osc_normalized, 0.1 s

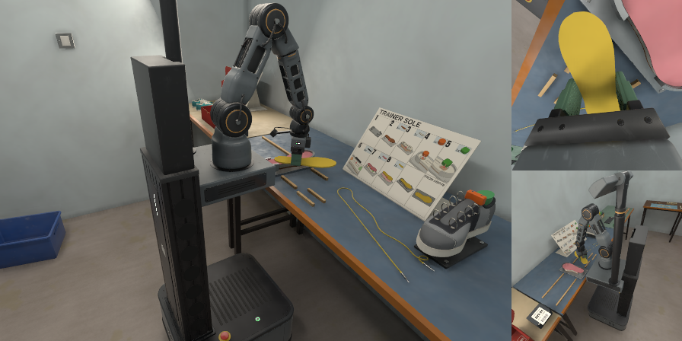R 333 -22 96, -3 3 -100, 63 78 1, 55. Base. Camera -367 -874 599, 46 76 -45, 86 -51 1

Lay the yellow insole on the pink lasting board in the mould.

[0.011, 0.156, -0.002, -0.007, 0.001, 0.186, 0.03, 0.000, 0.000, 0.000]
